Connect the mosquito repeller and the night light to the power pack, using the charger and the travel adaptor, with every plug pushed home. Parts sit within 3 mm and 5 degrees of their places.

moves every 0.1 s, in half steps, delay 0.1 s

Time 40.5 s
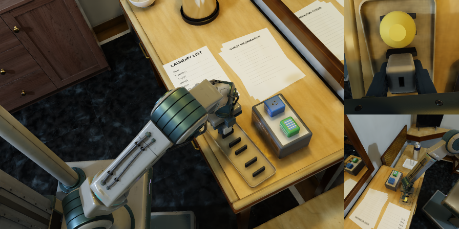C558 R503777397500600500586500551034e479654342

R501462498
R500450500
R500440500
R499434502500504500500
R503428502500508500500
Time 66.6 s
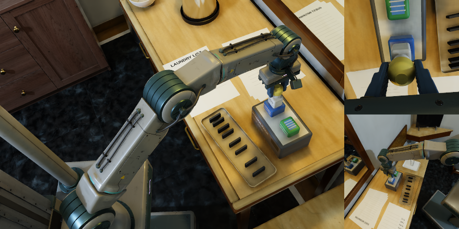C558 R545737405501600500408501460036e473658357

R499514502
R500516500499500502500
R500516500
R500514500
R500514500
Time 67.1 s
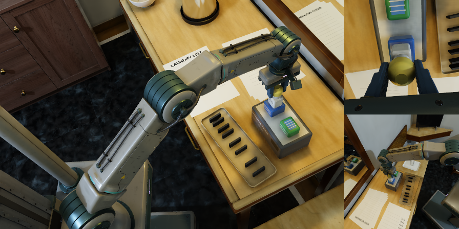C558 R545738405501600500408501460036e474659358

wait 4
R498510499
R497506501
R499504502
R500500500
R500498500
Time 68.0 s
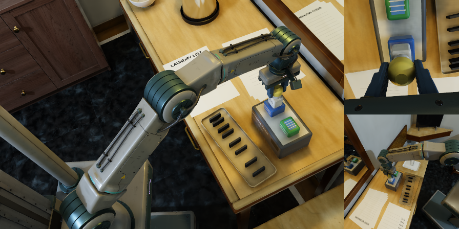C558 R545738405501600500408501460036e474659358

hold
R500496500
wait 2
R500498500
R500500500500500500540
R500500500500500500540
R500500500500500500533
hold
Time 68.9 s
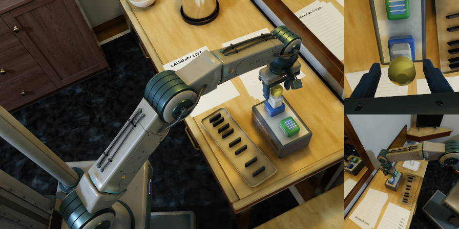C558 R545738405500600500408500460076e474659358

hold
R499496497
R498490496
R499480497
R498472499
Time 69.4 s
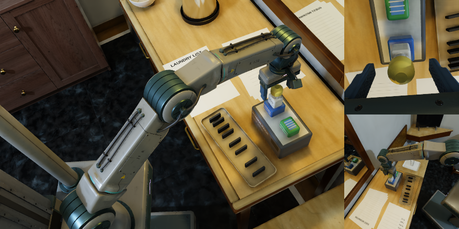C558 R545737405500600500408500460080e474659358

R500464500
R500458500
R500454500
R499450502
R499446502
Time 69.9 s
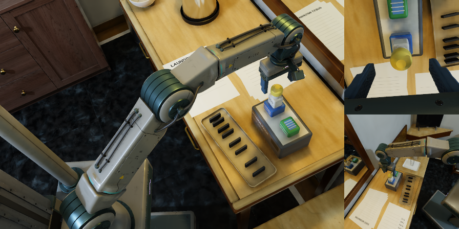C558 R545726405501600500408500460080e472656357

R500446500
R498452499
R498456499
R500462500
R503470499
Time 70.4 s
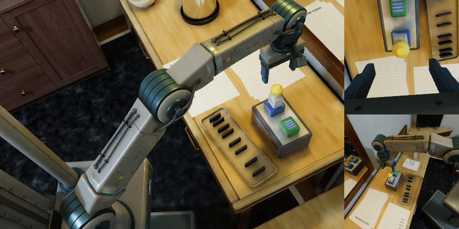C558 R545713405501600500408500460080e472655356

R501480498
R501488498
R500494500
hold
hold
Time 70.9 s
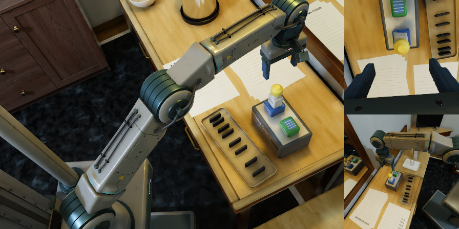C558 R545709405500600500408500460080e472656356

hold
hold
hold
hold
hold
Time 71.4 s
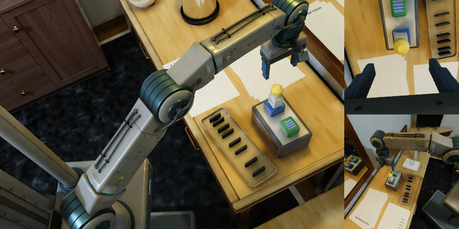C558 R545709405500600500408500460080e472656356

hold
hold
hold
hold
hold
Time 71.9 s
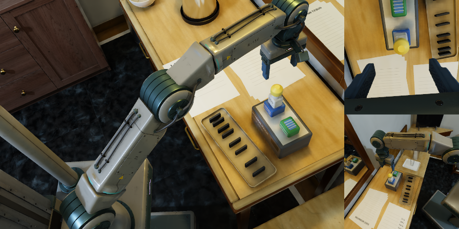C558 R545709405500600500408500460080e472656356

done
